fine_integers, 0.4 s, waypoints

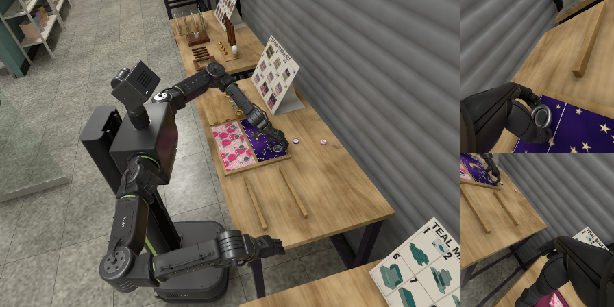R 469 -421 198, 0 0 -100, 82 57 0, 81, tips 13 -10 103, 18 89 104, 3 89 105, -11 90 102, -24 88 86. L 553 214 18, 2 -1 -100, -97 23 -2, 42, tips 13 -11 105, 20 -65 105, 5 -66 105, -8 -35 53, -18 -33 47. Base. Camera 499 -860 1065, -12 71 -70, 99 4 -13
46939,-42117,19759,-14638,-27789,-27,8060,1256,-1031,10331,1773,8901,10426,332,8950,10526,-1054,8992,10217,-2367,8785,8576,55293,21370,1783,-19383,24563,-299,4162,1269,-1128,10477,1985,-6524,10527,527,-6577,10489,-834,-3459,5250,-1818,-3310,4739,0,0,0

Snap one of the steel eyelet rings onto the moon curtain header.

46984,-42108,19740,-14637,-27788,-13,8060,1253,-1026,10332,1776,8898,10428,330,8947,10526,-1056,8989,10218,-2368,8783,8577,55299,21395,1678,-19378,24561,-301,4659,1277,-805,10475,1985,-6724,10527,527,-6820,10503,-836,-3466,5244,-1810,-3310,4727,-1,1,1
